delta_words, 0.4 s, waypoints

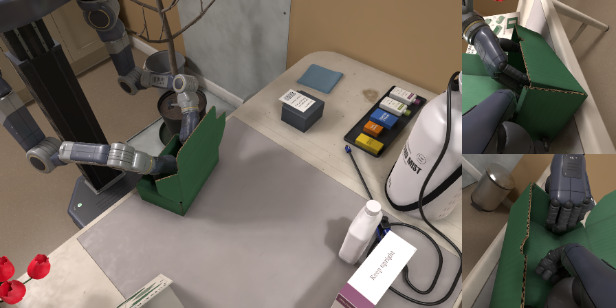R -254 950 691, 12 99 -12, 76 -1 66, 46, tips 15 17 124, 20 78 125, 4 78 125, -13 78 121, -27 80 109. L -163 941 812, 48 83 -29, 42 7 91, 6, tips 17 -37 123, 21 -58 124, 4 -59 124, -12 -60 121, -28 -61 110. Base. Camera 1719, -5 76 64, 100 6 0

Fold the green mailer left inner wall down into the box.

R left 4 down 14 away 2 ccw 1 tipleft 2 open 3t500499500i504505502m499500501r500500500l500500500 L right 6 down 6 near 3 tipnear 5 ccw 1 tipright 9 close 6t496493498i499501500m500502500r500503499l501501500 B500500501
